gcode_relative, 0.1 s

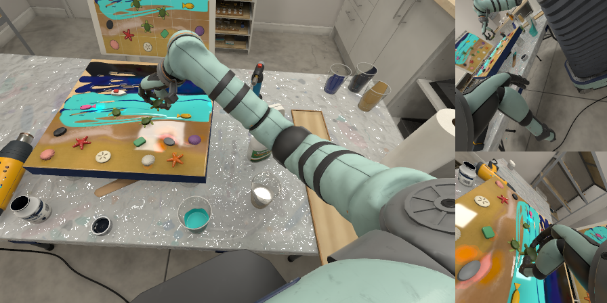R 582 -58 182, 4 3 -100, 73 68 5, 10, tips 14 23 91, 15 53 92, 5 36 58. L 271 518 101, -7 -3 -100, -41 91 0, 81, tips 13 16 100, 18 -95 101, 3 -95 102. Base. Head -25 50. Camera 118 -30 611, 49 -27 -83, -42 -91 5

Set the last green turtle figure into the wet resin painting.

T1 G91 G1 X-0.2 Y6.3 Z-1.6 A-0.1 B0.1 C0.9 S5.7
